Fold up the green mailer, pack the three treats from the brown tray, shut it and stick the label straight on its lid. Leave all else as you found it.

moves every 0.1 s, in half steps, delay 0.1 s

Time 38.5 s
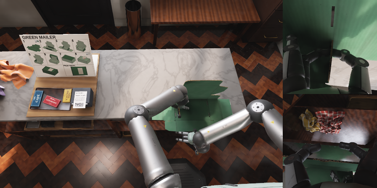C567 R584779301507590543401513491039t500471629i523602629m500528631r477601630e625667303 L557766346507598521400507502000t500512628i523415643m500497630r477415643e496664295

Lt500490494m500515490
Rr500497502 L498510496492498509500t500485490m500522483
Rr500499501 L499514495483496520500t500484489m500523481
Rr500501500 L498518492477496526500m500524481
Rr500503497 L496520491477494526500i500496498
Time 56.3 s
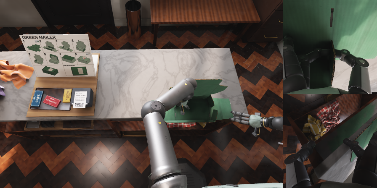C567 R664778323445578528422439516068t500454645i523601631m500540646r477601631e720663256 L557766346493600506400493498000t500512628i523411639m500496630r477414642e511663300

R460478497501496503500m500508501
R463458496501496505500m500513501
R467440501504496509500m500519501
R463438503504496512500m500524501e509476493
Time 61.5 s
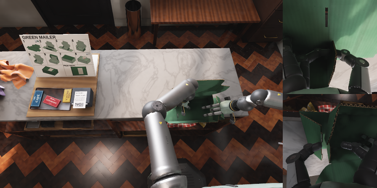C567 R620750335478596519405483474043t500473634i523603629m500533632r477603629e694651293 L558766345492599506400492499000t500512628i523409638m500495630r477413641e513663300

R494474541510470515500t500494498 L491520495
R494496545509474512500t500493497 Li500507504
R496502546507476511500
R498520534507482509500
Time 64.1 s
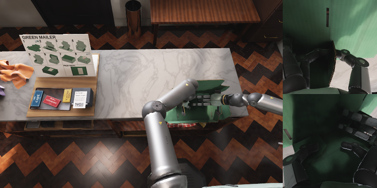C567 R598755352440574531420448470050t500466630i523603629m500533632r477603629e694665289 L559766345492600506400492499000t500512628i523410638m500496630r477414642e512664300

hold
R497498501
R496498502t500500501
hold
Rt500500501
hold
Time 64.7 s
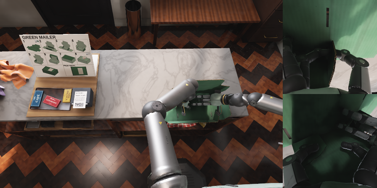C567 R598755352440574531420448470050t500465630i523603629m500533632r477603629e694665289 L559766345492600506400492499000t500512628i523410638m500496630r477414642e512664300

R500500500
R515492483498494496500
R534482462494486494500t500499501m500501501
R545448452484492500500t500494506m500504505
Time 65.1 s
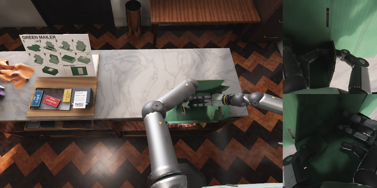C567 R601754350441576528420449468050t500465631i523603629m500533632r477603629e695664289 L559766345493600506400493499000t500512628i523410638m500496630r477414642e512664300

R548410454473506507500t500491509m500504505
R561412460470510515500t500497504m500503504
R579444461476506521500t500496506m500505507e561468441
R596460464480502525500t500496508m500507510e562476428
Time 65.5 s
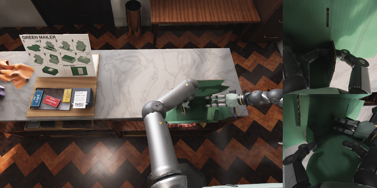C567 R613738340436575517424439480061t500459637i523603629m500537637r477603629e707655281 L559766345493600506400493499000t500512628i523410638m500496630r477414642e512664300

R599468466482502526500t500493507m500510508e553482431
R609494458488512532500t500491504m500510504e555494412
R614524450494524541500t500490501m500510501
R583558452497520536500t500488500m500511500
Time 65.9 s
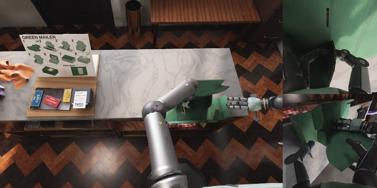C567 R636734331421560515439421492080t500451645i523603629m500549646r477603629e720651263 L559766345493600506400493499000t500512628i523410638m500496630r477414642e512663300

R532584466500508523500t500489500m500511500
R493588484502500513500t500492500
R480570495
R479556497
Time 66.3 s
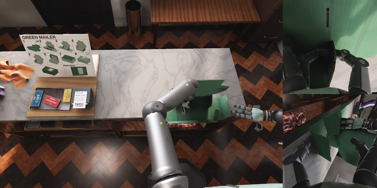C567 R642750325414547519452413495103t500440645i523603629m500560646r477603629e722659256 L559766345493600506400493499000t500512628i523410638m500496630r477414642e512664300

R483550494
R475534495
R464514497
R455500501
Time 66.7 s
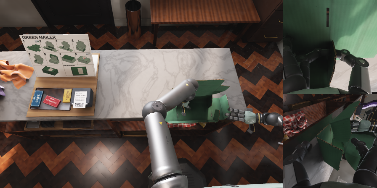C567 R638759324414546519452412495105t500438645i523603629m500561646r477603629e718666259 L559766345492600506400492499000t500512628i523410638m500496630r477414642e513664300

R452496499
R463488499e497496510
R482476499t500501500m500499500e503484507
R495470501e508480498
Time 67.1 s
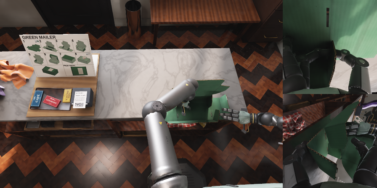C567 R630758324414547520451413495106t500437645i523603629m500561646r477603629e716667262 L559766345492600506400493499000t500512628i523410638m500496630r477414642e513664300

R496470500e509486493
R492470505499498497500t500501500m500495500
R490472513500494496500t500502501i500499501m500496501
R487476518501490494500t500512502i500496503m500483502r500497503
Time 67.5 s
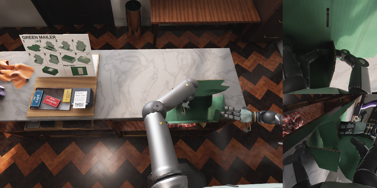C567 R629752325414548519451413495103t500437645i523603629m500558646r477603629e718663261 L559766345492600506400493499000t500512628i523410638m500496630r477414642e512664300

R483480520500488493500t500522502i500494505m500470500r500495505
R480482521500488493500t500527501i500494505m500465498r500494505
R476484521500486493500t500529499i500494505m500464494r500494505
R473486521500488496500t500527497i500494505m500472493r500494505
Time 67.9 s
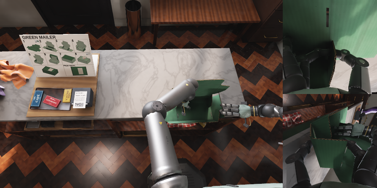C567 R626748329415552511447416491065t500450647i523598633m500532647r477598633e716661266 L559766345492600506400493498000t500512628i523410638m500496630r477414642e512664300

R471488522500490496500t500524497i500493505m500482495r500494505
R464496518501490494500t500530492i500493504m500485494r500493505
R456508515501492494500t500529489i500493504m500484486
R463516511499494497500t500526481i500493504m500484476r500496503
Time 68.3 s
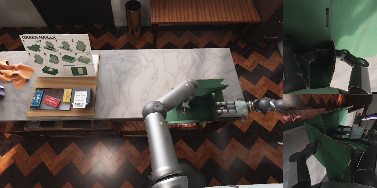C567 R620746332417556505444419486025t500470644i523589639m500513641r477591639e712660272 L559766345492599506400492497000t500512628i523410638m500496630r477414642e513664300

R475516503t500514479i500493504m500496485r500496503
R478504501t500505485i500493504m500512498 Li500507504
Rt500501491i500493503m500515505r500500499
Rt500498497i500498501r500503498
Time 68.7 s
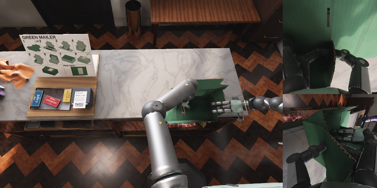C567 R617749333418557503443419486008t500483628i523582643m500508627r477586642e709662276 L559766345493600506400493498000t500512628i523411639m500496630r477415642e512664300

Rt500498500i500501499r500505496
R494496499500500500500i500506497m500504501r500507495
Rt500500501i500508496m500502499r500507495
R496498500i500509495r500508494
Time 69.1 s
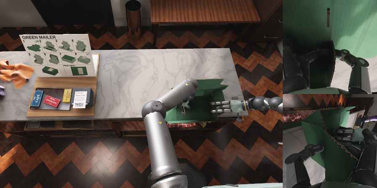C567 R616749333418557503443419486023t500477628i523583643m500518630r477587641e709662276 L559766345493600506400493498000t500512628i523411639m500496630r477415642e512664300

Ri500508495r500509493
Rt500501500i500507495m500501500r500508494
Ri500507496r500508494
Rt500500501i500505497m500501501r500504497
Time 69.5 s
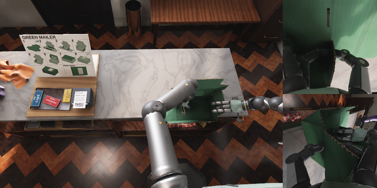C567 R616749333418557503443419486024t500477628i523592637m500519629r477593637e709662276 L559766345493600506400493498000t500512628i523411639m500496630r477415642e512664300

R500504504500500504500t500495506i500505497m500508507r500504497
R505508508500498507500t500481514i500504496m500523514r500504496
R503506502499498509500t500470515i500507494m500534515r500506495
R500502500499500509500t500473511i500509492m500530510
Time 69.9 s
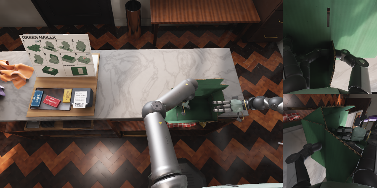C567 R617749334416554503446417485046t500468637i523597634m500532640r477598634e708663276 L559766345493600506400493498000t500512628i523411639m500496630r477415642e512664300

R497498498499500509500t500476505i500506495m500524504
R498496496499498509500t500487501i500503497m500515501r500503497
R499496497499498509500t500490501i500499500m500489501
R502494497498498511500t500498501i500498502m500481500r500499500
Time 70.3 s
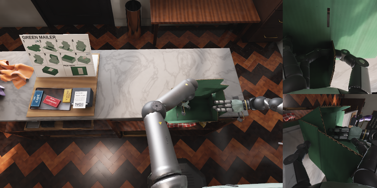C567 R617748334412548502452414485104t500440645i523603629m500562647r477601631e708664276 L559766345493600506400493498000t500512628i523411639m500496630r477415642e512664300

R508486495498498511500t500501502i500495504m500480500r500499500
R512482496499500509500t500505501m500486499
R507480500500500507500t500506499i500501499m500511500r500504496
R500482500499498506500t500507499r500505496
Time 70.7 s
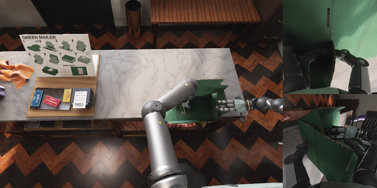C567 R619745333409542501458410485084t500439646i523598633m500540647r477596635e709665274 L559766345493600506400493498000t500512628i523411639m500496630r477415642e512664300

R496484500t500506499r500505496
R494484499t500506499
R492486498r500504496
R492488498502500501500
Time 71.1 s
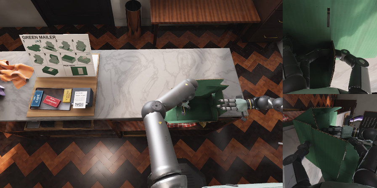C567 R619742333409541500460410485095t500443644i523602629m500555647r477600632e710664273 L559766345493600506400493498000t500512628i523411639m500496630r477415642e512664300

R492490498
Rr500504496
R494496499r500504496
Rt500503501
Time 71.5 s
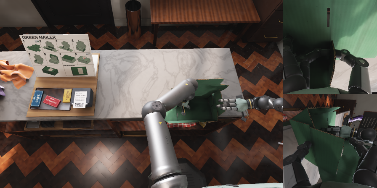C567 R618741333409540500460410485094t500444644i523602629m500555647r477599632e711663273 L559766345493600506400493498000t500512628i523411639m500496630r477415642e512664300

hold
hold
R505498503496518526500t500502501
R513496505495534551500e509564447
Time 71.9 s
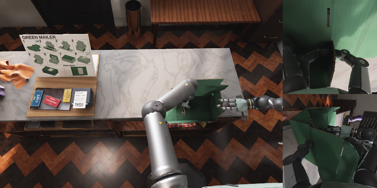C567 R618740334406534505466407488094t500444644i523602629m500555647r477599632e711666270 L559766345493600506400493498000t500512628i523411639m500496630r477415642e512663300

R522500499500538558500t500502501
R519502495507538558500r500504496
R520508491510534550500t500504501m500498500r500504497
R513510489511522539500t500504500m500496500
